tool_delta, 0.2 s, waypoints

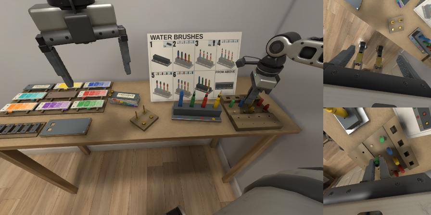R 348 351 399, 0 100 1, 34 -1 94, 13. L -135 152 256, 0 100 0, 91 0 41, 110. Camera 444, 0 71 71, 100 0 0

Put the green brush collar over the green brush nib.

R520493471501500481487 L500500500
